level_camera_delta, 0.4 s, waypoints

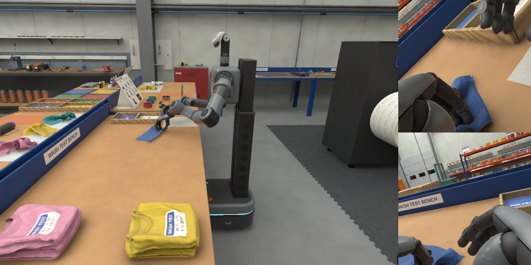R -241 522 1781, -16 55 -82, -98 -17 7, 42, tips 17 17 124, 26 76 125, 6 76 125, -15 76 121. L -256 592 1657, -7 100 2, 96 8 -26, 9, tips 18 -39 119, 25 -61 122, 6 -68 123, -14 -67 121. Base. Camera 606, 0 35 94, 100 -1 0

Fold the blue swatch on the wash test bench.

R500500500500500500499t500500500i500501500m500500500r500500500 L497502500501500503491t502481492i499514495m500510498r500507500 B500500500
